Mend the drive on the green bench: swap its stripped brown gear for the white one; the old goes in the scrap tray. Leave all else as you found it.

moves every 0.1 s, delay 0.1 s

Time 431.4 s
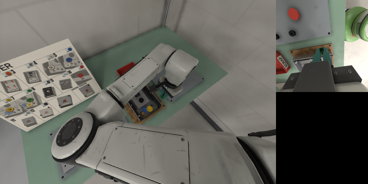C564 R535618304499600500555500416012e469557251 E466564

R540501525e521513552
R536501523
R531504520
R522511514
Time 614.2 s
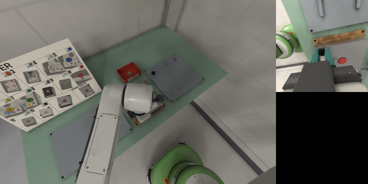C564 R498620278500600500448501585021e480559197 E466564

R501500500500516500500
R501500500500516500500
R500500500500516500500
R500500500500516500500
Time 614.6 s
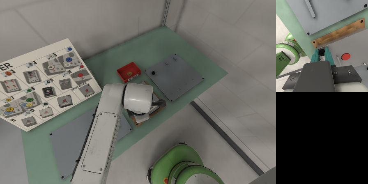C564 R499620278500600500469500595021e478555198 E466564

R500500500500516500500
R500500500500516500500
R500500500500516500500
R500500500500516500500
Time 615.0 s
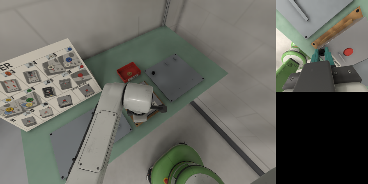C564 R499620278500600500492500600021e476552198 E466564

R500500500500516500500
R500500500500516500500
R500500500500516500500
R500500500500515500500
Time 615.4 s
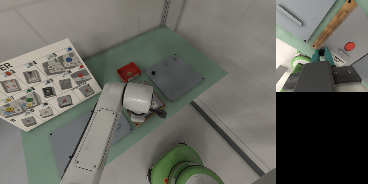C564 R499620278500600500515500599021e474548200 E466564

R500500500500509500500
hold
hold
R500500500500500500515
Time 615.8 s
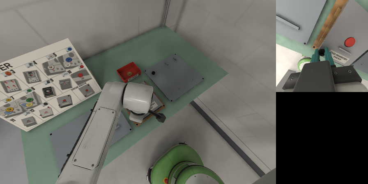C564 R499620278500600500529500596021e473546200 E466564

R500500500500500500512
hold
hold
hold
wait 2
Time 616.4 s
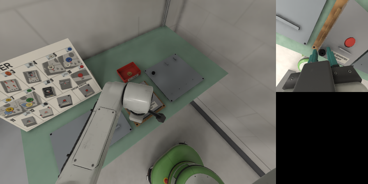C564 R499620278500600499529501596033e473546200 E466564

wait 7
R500499500500497500500
R500499500500486500500
R501500500500475500500
R501500500500469500500
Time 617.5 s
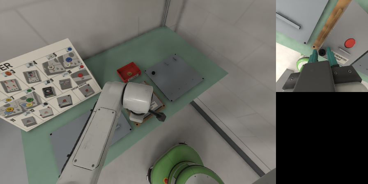C564 R499620278500600499521501598033e473548200 E466564

R500500500500467500500
R500500500500467500500
R500500500500468500500
R501500499500468500500
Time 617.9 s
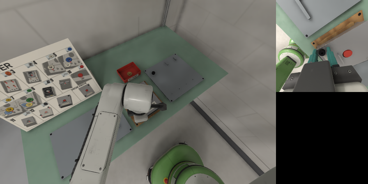C564 R499620278500600500475500597033e478556198 E466564

R501500499500468500500
R500499500500471501500
R500499501500483500500
R500500500500494500500
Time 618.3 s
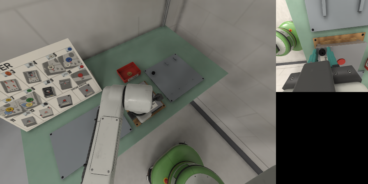C564 R499620278500600500435500576033e483564196 E466564

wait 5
R500500500500500500496
hold
hold
hold
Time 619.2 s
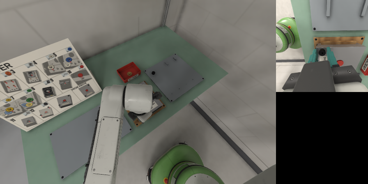C564 R499620278500600500431500573033e484565196 E466564

hold
R500499500500500500496
hold
R500500500500500500496
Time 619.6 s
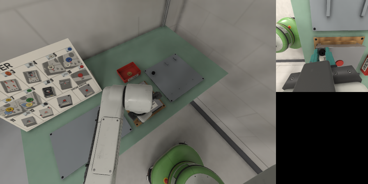C564 R499620278500600500431500573025e484565196 E466564

R500500500
R500500500500500500496
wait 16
R500500500500503500500
R500500500500516500500
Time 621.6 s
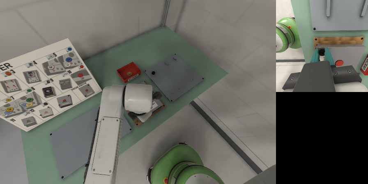C564 R499620278501600500432500573021e484565196 E466564

R500500500500530500500
R500500500500537500500
R500500500500538500500
R500500501500537500500
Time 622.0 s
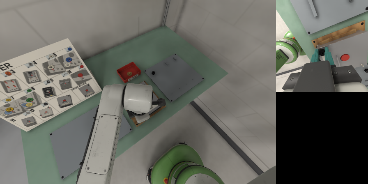C564 R499620278500600500468500595021e480560197 E466564

R500500501500537500500
R501500500500538501500
R501500500500538500500
R501500500500534500500
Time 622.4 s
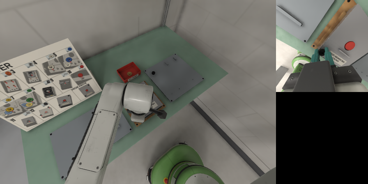C564 R499620278500600500521500598021e476552199 E466564

R501500500500521500500
hold
hold
R500500500500500500514
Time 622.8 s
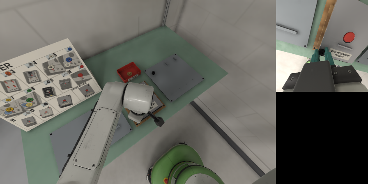C564 R499620278500600500545500589021e473547200 E466564

R500500500500500500512
hold
hold
hold
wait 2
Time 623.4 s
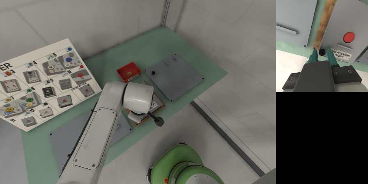C564 R499620278500600500545500589033e473547200 E466564

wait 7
R500499500500497500500
R500499500500486500500
R501500500500475500500
R500500500500469500500
R500500500500467500500
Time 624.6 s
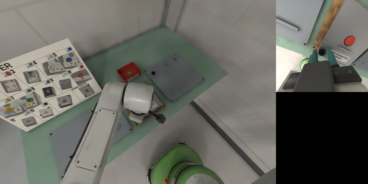C564 R499620278500600500528500596033e475550199 E466564

R500500499500467500500
R500500499500468500500
R500500500500469500500
R500500501500468500500
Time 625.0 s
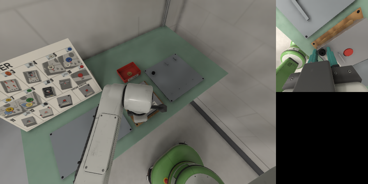C564 R499620278500600500481500598033e480559197 E466564

R501499500500471501500
R501499500500482500500
R500500500
hold
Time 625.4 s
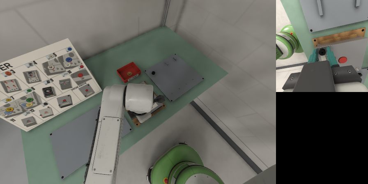C564 R499620278500600500446500584033e484566196 E466564

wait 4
R500499500500500500496
hold
hold
R500500500
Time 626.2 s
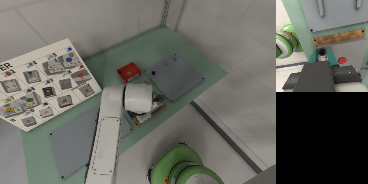C564 R499620278500600500445500584032e484566196 E466564

R500500500500500500496
hold
R500500500500500500496
hold
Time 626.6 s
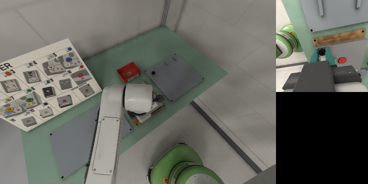C564 R499620278501600500445500584021e484566196 E466564

R500500500500500500496
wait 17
R500500500500503501500
R500500500500514501500
R500500500500525500500
R500500500500531500500
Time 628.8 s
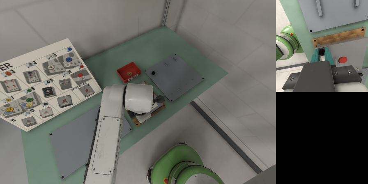C564 R499620278500600500452500588021e483565196 E466564

R500500500500533500500
R500500500500533500500
R501500500500532500500
R501500500500532500500
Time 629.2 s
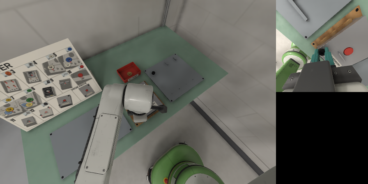C564 R499620278500600500496500600021e479557197 E466564

R501500500500532500500
R501500500500529500500
R501500500500518500500
hold
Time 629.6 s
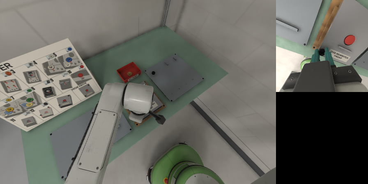C564 R499620278500600500540500592021e475551199 E466564

hold
R500500500500500500515
R500500500500500500512
hold
hold
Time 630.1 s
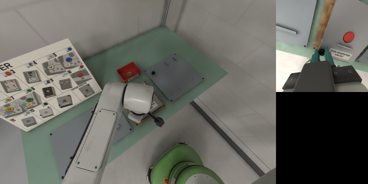C564 R499620278500600500546500589021e475550199 E466564

hold
hold
hold
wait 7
R500499500500497500500
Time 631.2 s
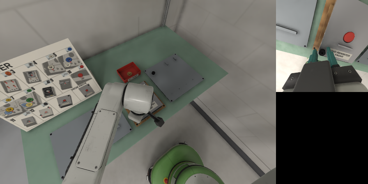C564 R499620278500600500545500589033e475550199 E466564

R500499500500486500500
R500500500500474500500
R501500500500469500500
R500500500500468500500
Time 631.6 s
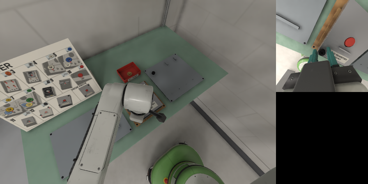C564 R499620278500600500522500598033e476553198 E466564

R500500500500468500500
R500500499500468500500
R500500499500468500500
R500500500500468500500
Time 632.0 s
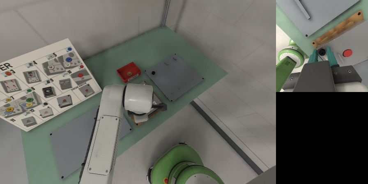C564 R499620278500600500476500597033e481561196 E466564

R500500500500471500500
R500499500500482501500
hold
hold
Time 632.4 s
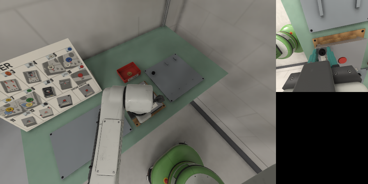C564 R499620278500600500445500584033e486569196 E466564

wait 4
R500500500500500500496
hold
hold
hold
R501500500500500500496
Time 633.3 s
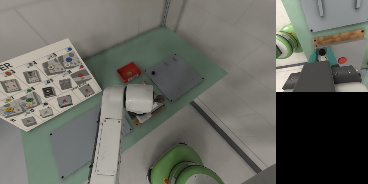C564 R499620278500600500445500584029e486569196 E466564

hold
R500500500500500500496
hold
R500500500500500500496
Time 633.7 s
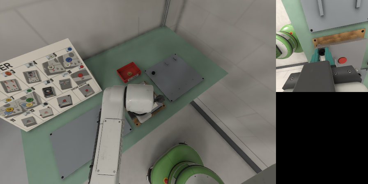C564 R499620278500600500445500584021e486569196 E466564

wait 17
R500500500500503500500
R500500500500514500500
R500500499500526500500
R500500499500531500500
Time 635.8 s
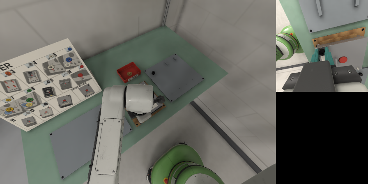C564 R499620278500600500452500588021e485567196 E466564

R500499500499532500500
R501499500499532500500
R501499500500532500500
R501499500500533500500
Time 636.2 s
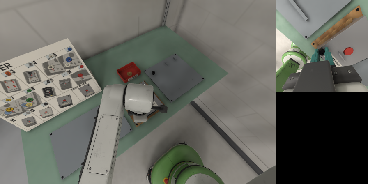C564 R499620278500600500496500600021e481560197 E466564

R500499500500533500500
R500499500500529500500
R500499500500517500500
R500499500500506500500
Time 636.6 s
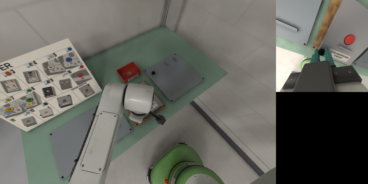C564 R499620278500600500540500592021e476553198 E466564

R500499500500501500500
hold
R500500500500500500515
R500500500500500500512
hold
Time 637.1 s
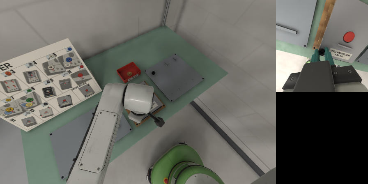C564 R499620278500600500545500589021e476552198 E466564

hold
hold
hold
hold
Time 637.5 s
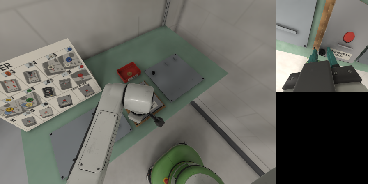C564 R499620278500600500545500589033e476552198 E466564

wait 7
R500499500500497500500
R500499500500486500500
R500500500500474500500
R500500500500469500500
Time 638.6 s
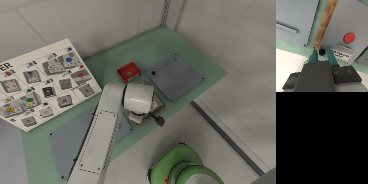C564 R499620278500600500538500592033e477554198 E466564

R500500500500468500500
R501500500500468500500
R500500500500468500500
R500499500500468500500
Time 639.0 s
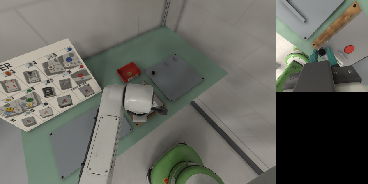C564 R499620278500600500493500600033e482562196 E466564

R500500499500468500500
R500500500500471501500
R500500500500482500500
hold
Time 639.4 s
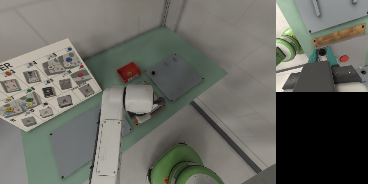C564 R499620278500600500450500587033e488570196 E466564

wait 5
R500499500500500500496
hold
hold
R500500500
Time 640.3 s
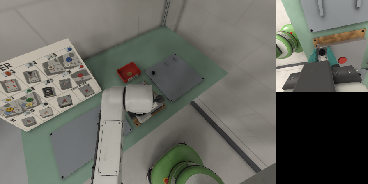C564 R499620278500600500446500584033e488571196 E466564

hold
R500500500500500500496
hold
R500500500500500500496
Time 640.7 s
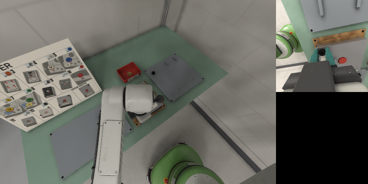C564 R499620278500600500446500584025e488571196 E466564

hold
R500500500500500500496
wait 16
R500500500500503501500
R500500500500514501500
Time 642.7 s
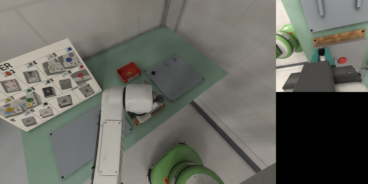C564 R499620278500600500446500584021e488571196 E466564

R500500500500525500500
R500500500500531500500
R500500500500532500500
R501500500500532500500
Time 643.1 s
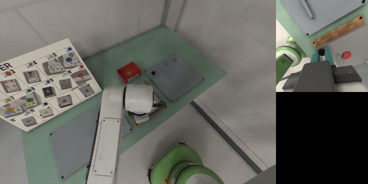C564 R499620278500600500479500598021e485566196 E466564

R501500500500532500500
R501500500499532500500
R501500500499532500500
R501500500500529500500
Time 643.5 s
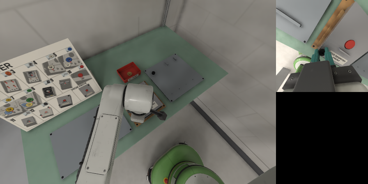C564 R499620278500600500525500597021e480559197 E466564

R500500500500518500500
R500500500500507500500
hold
hold
